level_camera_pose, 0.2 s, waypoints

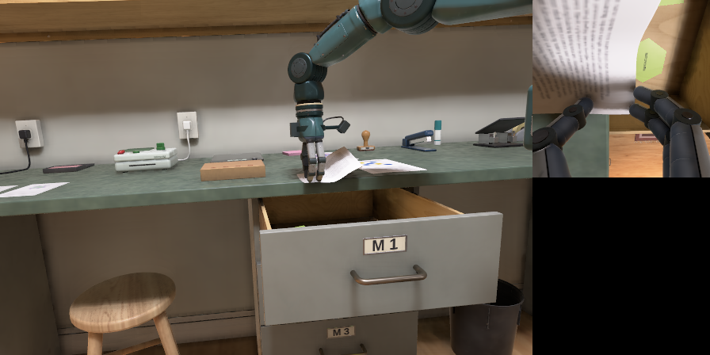R 95 134 728, 0 100 -7, 18 -7 -98, 35, tips 0 -34 122, 10 18 123, -10 14 123. Camera 336, -1 18 98, 100 5 0
R524534432500600493518493402035t500500500i500500500m500500500

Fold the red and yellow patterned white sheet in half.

R524534432500600493518493402037
